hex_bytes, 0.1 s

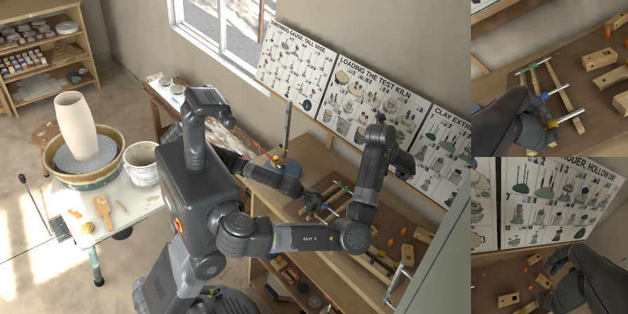R 522 952 971, -3 98 19, 99 5 -10, 36, tips 15 21 124, 24 72 125, 6 72 125, -10 40 66, -21 39 59. L 316 1269 1065, 17 97 -19, -74 0 -67, 4, tips 15 -34 124, 15 -61 125, 6 -44 72, -10 -40 64, -21 -39 57. Base. Camera 1315, 0 67 74, 100 0 0

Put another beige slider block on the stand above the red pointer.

800800800800800800A1B8008008008008008008008008008008008008008008008187FF7AB7FE8117FFFFF8008008008008008008017FF7F28008017F480A7F97EB800800800
